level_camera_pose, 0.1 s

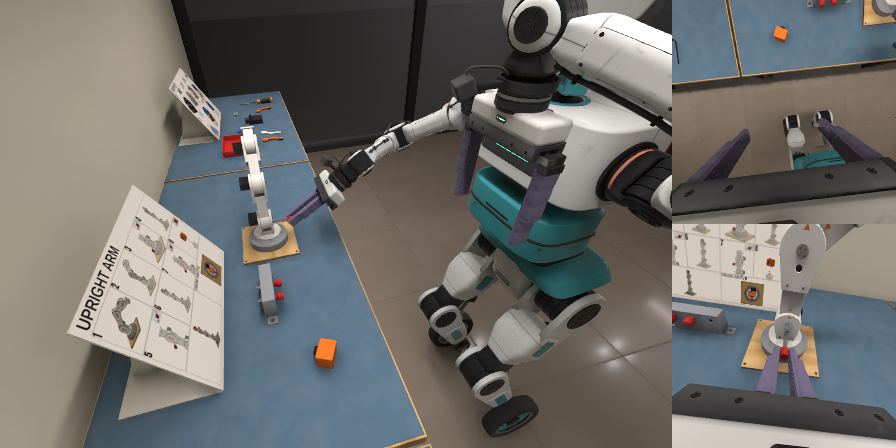R -150 583 777, -79 58 -21, -25 0 97, 16. L 233 313 427, 0 100 0, -29 0 96, 128. Base. Camera 654, -2 62 79, 100 3 0
R463646444421558479475500597016 L558578357500600500471500596128 B500500500

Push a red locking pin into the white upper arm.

R461646444421557479475500597000
